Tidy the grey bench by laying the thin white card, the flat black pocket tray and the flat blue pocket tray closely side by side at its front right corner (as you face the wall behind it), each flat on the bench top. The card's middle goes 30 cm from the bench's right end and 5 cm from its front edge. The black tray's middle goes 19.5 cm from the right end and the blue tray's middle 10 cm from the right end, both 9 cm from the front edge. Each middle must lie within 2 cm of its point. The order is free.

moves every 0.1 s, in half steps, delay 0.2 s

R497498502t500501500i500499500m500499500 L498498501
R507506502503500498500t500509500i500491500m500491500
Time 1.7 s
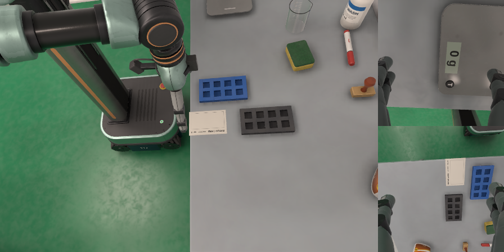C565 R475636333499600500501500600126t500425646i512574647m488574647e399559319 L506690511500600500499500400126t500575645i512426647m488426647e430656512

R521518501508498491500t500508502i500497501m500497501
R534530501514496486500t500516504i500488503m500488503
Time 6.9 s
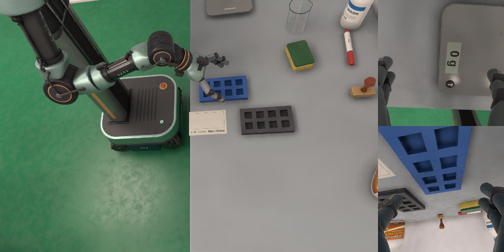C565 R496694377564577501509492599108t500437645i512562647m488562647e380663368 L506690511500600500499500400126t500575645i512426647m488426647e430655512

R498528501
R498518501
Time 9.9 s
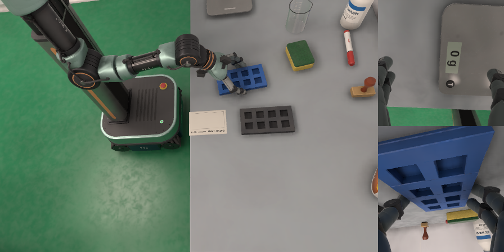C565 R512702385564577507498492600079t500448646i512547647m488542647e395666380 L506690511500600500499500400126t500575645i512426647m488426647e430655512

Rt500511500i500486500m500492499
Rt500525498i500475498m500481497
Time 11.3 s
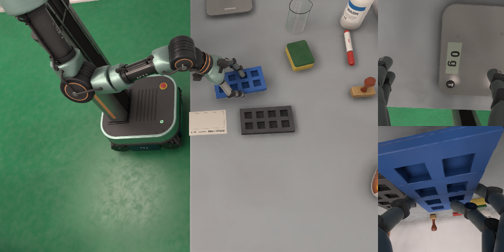C565 R509692370563577507499492600064t500455645i512551646m488521645e393660360 L506690511500600500499500400126t500575645i512426647m488426647e430655512

R477488398499504498500t500523496i500465495m500495498
R476488396499504498500i500465495
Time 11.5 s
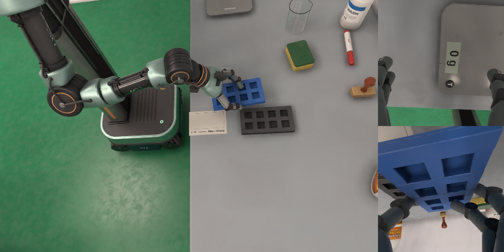C565 R507691362563577506501492600064t500455645i512551646m488520644e391657353 L506690511500600500499500400126t500575645i512426647m488426647e430655512

R476490396500504500500t500522497i500468496m500499500
R478492395500504500500t500521498i500470497m500501501
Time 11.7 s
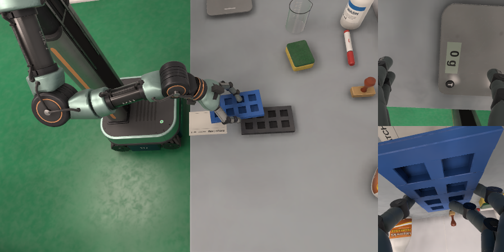C565 R504690347564577504502492600061t500455645i512551646m488517643e387644337 L506690511500600500499500400126t500575645i512426647m488426647e430655512

R478494395t500520498i500471497m500502501
R477496398499504498500t500519498
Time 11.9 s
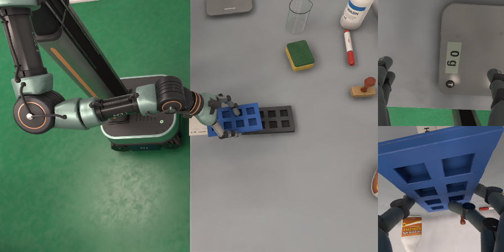C565 R502689336564577504504492600062t500455645i512551646m488517643e385635328 L506690511500600500499500400126t500575645i512426647m488426647e430655512

R477498398t500518498m500502500
R476500399500504500500i500470497
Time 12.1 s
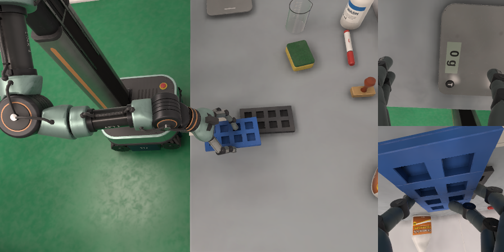C565 R500689324564577503505492600062t500455645i512551646m488518644e385626323 L506690511500600500499500400126t500575645i512426647m488426647e430655512

R476502396500504500500
R476506399500504500500t500519498i500467496
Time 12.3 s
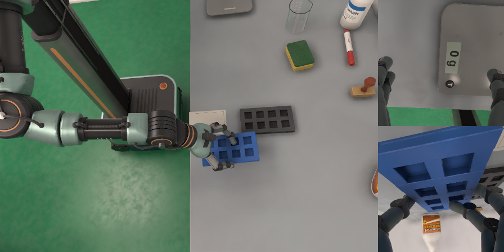C565 R498690313564577502506492599063t500455645i512551646m488519644e385619320 L506690511500600500499500400126t500575645i512426647m488426647e430655512

R475508397500504500500t500521497i500466496m500499500
R476508399498504501500
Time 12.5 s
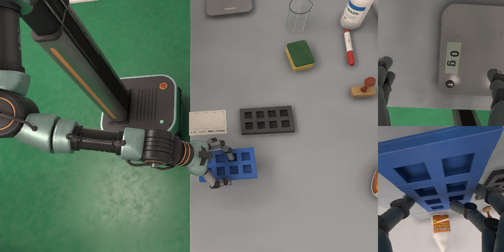C565 R495691302564577502507492599063t500455645i512551646m488519644e385617319 L506690511500600500499500400126t500575645i512426647m488426647e430655512

R476510402497504500500
R480522417499504498500
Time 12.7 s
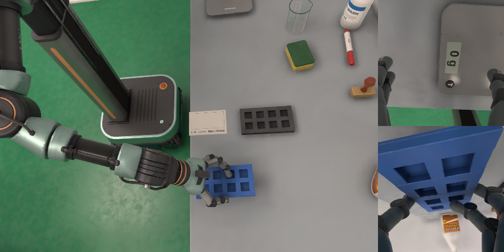C565 R493692291564577501509492599063t500455645i512551646m488519644e387618319 L506690511500600500499500400126t500575645i512426647m488426647e430655512

R484534438i500468496
R491540466i500469497
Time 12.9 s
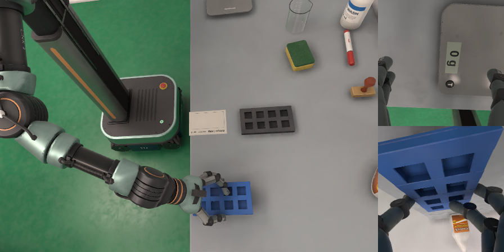C565 R491694281564577500510492599062t500455645i512551646m488518644e389622321 L506690511500600500499500400126t500575645i512426647m488426647e430655512

R495538491
R497522502t500520498
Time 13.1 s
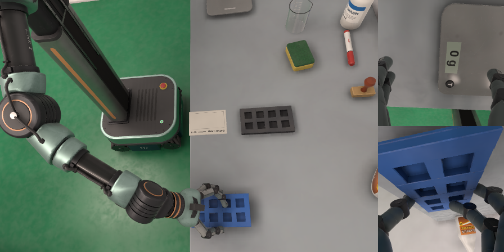C565 R490699276564576500510492599062t500455645i512551646m488518644e394627324 L506690511500600500499500400126t500575645i512426647m488426647e430655512

hold
Rt500519498i500470497m500501500
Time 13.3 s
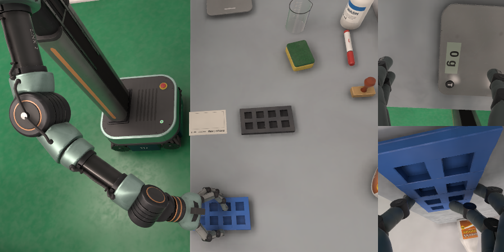C565 R490702276564577500510492599062t500455645i512551646m488518644e395628325 L506691511500600500499500400126t500575645i512426647m488426647e430655512

hold
Ri500468496
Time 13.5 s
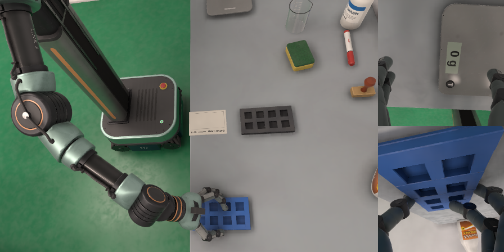C565 R490702276564577499510492599062t500455645i512551646m488519644e395629325 L506690511500600500499500400126t500575645i512426647m488426647e430655512

hold
R498496504
Rt500521497i500467496m500499500
hold
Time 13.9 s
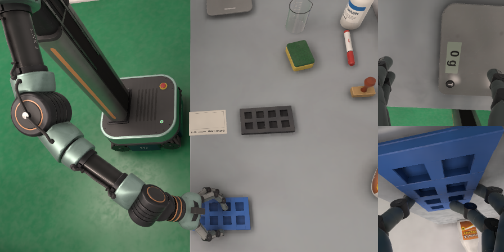C565 R490702276564577499511492599063t500455645i512551646m488519644e395629325 L506690511500600500499500400126t500575645i512426647m488426647e430655512

hold
Rt500517499i500474500m500503502
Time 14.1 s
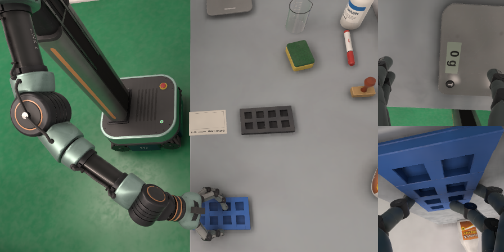C565 R490702277564577499511492599062t500455645i512551646m488519644e395629325 L506690511500600500499500400126t500575645i512426647m488426647e430655512

R498498501500500500500t500499502i500492502m500520504
Rt500470498i500521499m500546503
Rt500453488i500543487m500570489
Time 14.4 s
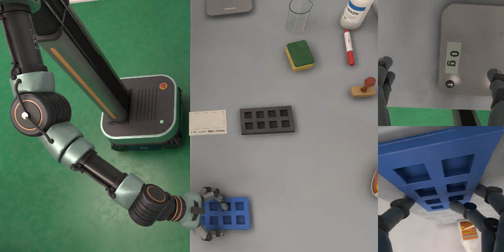C565 R490702277564577499511492599065t500454646i512551647m488523646e395629325 L506690511500600500499500400126t500575645i512426647m488426647e430655512

R497500502t500452482i500543486m500558486
Rt500467481i500529486m500536485
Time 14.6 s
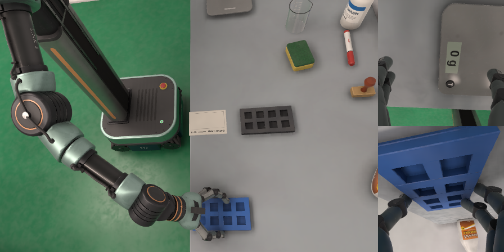C565 R490702277564577499511492599115t500431645i512568646m488559648e395629325 L506690511500600500499500400126t500575645i512426647m488426647e430655512

Ri500517489m500519489
Rm500512492
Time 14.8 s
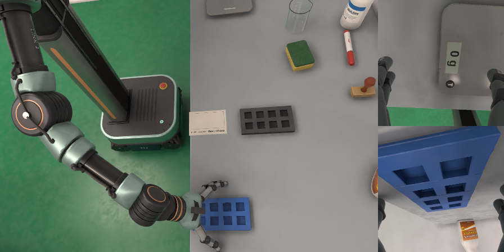C565 R490702277564577499511492599126t500405632i512592636m488590637e395629325 L506690511500600500499500400126t500575645i512426647m488426647e430655512

hold
Rt500498497i500503498
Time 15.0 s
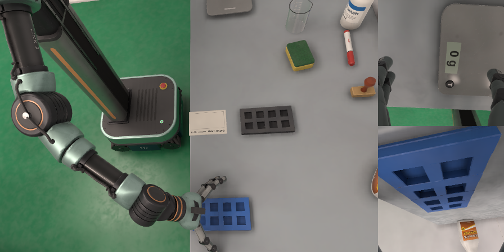C565 R490702277564577499511492599126t500400628i512600631m488599632e395629325 L506690511500600500499500400126t500575645i512426647m488426647e430655512

R501482504500502500500t500501501i500499500m500499500
R502456509501504502500t500509506i500493505m500493505
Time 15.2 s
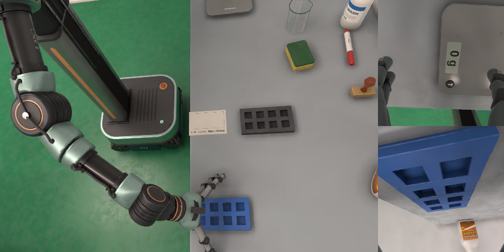C565 R490702277564577499511492599126t500398626i512602629m488602629e395629325 L506690511500600500499500400126t500575645i512426647m488426647e430655512

R509446524504512505500t500502502i500498501m500499501
R518460545506522508500t500511508i500491506m500491506
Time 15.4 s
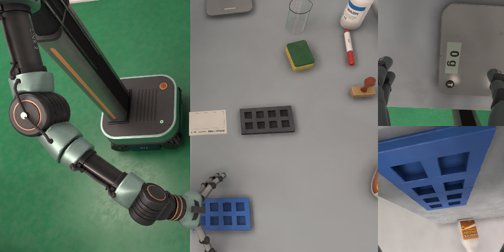C565 R491698277564577499512492599126t500400628i512600631m488600631e393627323 L506691511500600500499500400126t500575645i512426647m488426647e430655512

R527476560507530509500t500498500i500500499m500500499
R530484563510532510500t500505504i500496503m500497502
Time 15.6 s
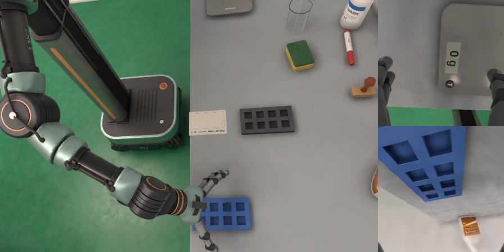C565 R493694281561579495520490597126t500404630i512597632m488598632e390623322 L506690511500600500499500400126t500575645i512426647m488426647e430655512

R531484562510532510500t500496497i500503498m500503498
R530486560510532510500m500502498
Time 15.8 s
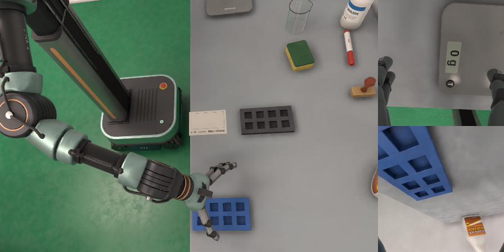C565 R496693288558581491531488594126t500405632i512595633m488596633e391624322 L506690511500600500499500400126t500575645i512426647m488426647e430655512

R529488559510534510500
R529488562509534511500m500501499
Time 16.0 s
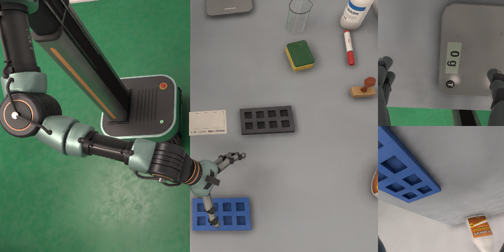C565 R499692294553584488543486589126t500404631i512596633m488597633e393628324 L506691511500600500499500400126t500575645i512426647m488426647e430655512

R530490563509534511500
R531492562509532511500
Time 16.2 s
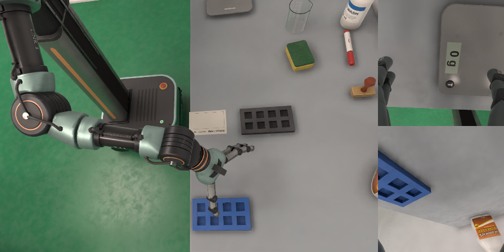C565 R502691300548586484554485583126t500403630i512597632m488597632e397633328 L506690511500600500499500400126t500575645i512426647m488426647e430655512

R530494560509532511500
R531494562507532509500
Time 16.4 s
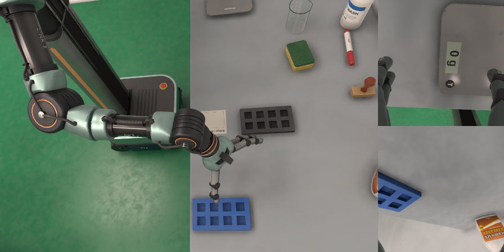C565 R506690306542589482564485575126t500402630i512597632m488598632e402638333 L506690511500600500499500400126t500575645i512426647m488426647e430655512

R531496562507532509500
R530498560510532510500
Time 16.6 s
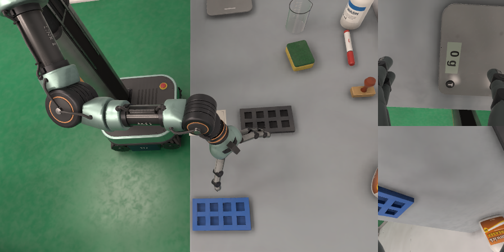C565 R509690313537591480574485566126t500402630i512597632m488598632e409642339 L506690511500600500499500400126t500575645i512426647m488426647e430655512

R529500559510532510500
R530502560509532511500
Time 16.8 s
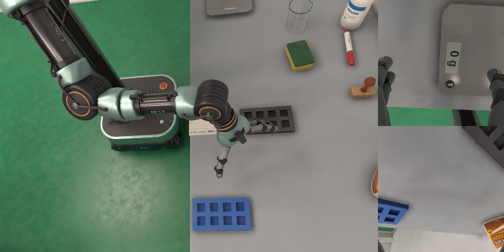C565 R513690319531593479581486556126t500402630i512597632m488598632e416645346 L506690511500600500499500400126t500575645i512426647m488426647e430656512

R531502562509532511500
R531504562509532511500
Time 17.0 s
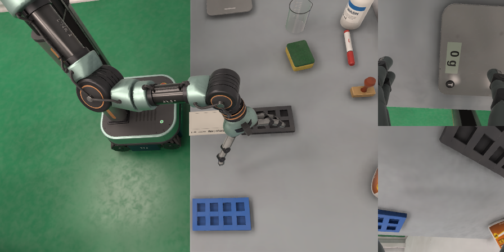C565 R516691325525595479588487546126t500402630i512597632m488598632e423646353 L506690511500600500499500400126t500575645i512426647m488426647e430656512

R530506560507532509500
R530506560507532509500
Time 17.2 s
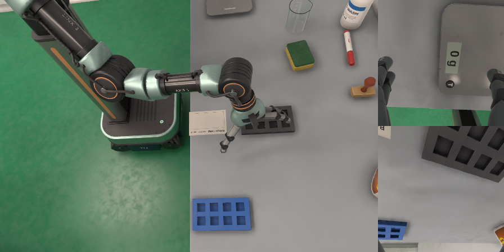C565 R520692332518596480593489534126t500402630i512597632m488598632e431645359 L506690511500600500499500400126t500575645i512426647m488426647e430656512

R529506559509532511500
R529506559509532511500
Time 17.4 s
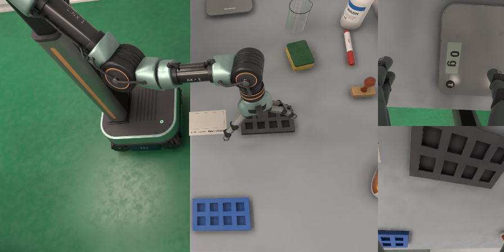C565 R523693338512597481597492523126t500402630i512597632m488598632e437643365 L506691511500600500499500400126t500575645i512426647m488426647e430656512

R524506550506528508500
R520504541507522505500
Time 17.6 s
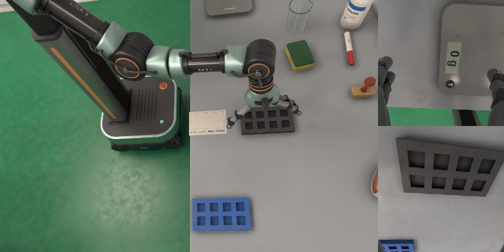C565 R526694344506598483599496510126t500402630i512597632m488598632e444639370 L506691511500600500499500400126t500575645i512426647m488426647e430656512

R509500524505512503500
R502498512
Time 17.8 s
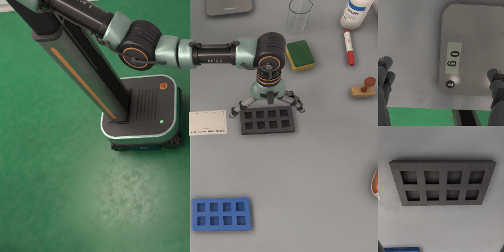C565 R528695349502599485600498502126t500402630i512597632m488598632e448635373 L506691511500600500499500400126t500575645i512426647m488426647e430656512

hold
hold
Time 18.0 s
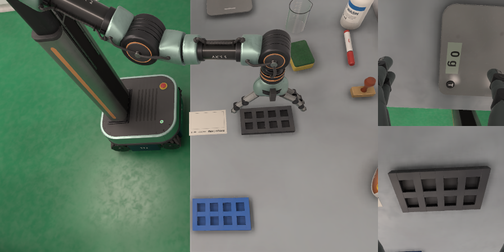C565 R529695350501599486600499500126t500402630i512597632m488598632e450633374 L506691511500600500499500400126t500575645i512426647m488426647e430656512

hold
hold
hold
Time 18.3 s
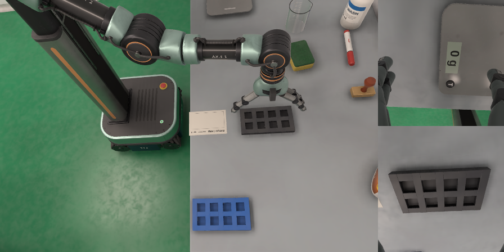C565 R529695350501599486600499500126t500402630i512597632m488598632e450633374 L506691511500600500499500400126t500575645i512426647m488426647e430656512

R496498498
hold
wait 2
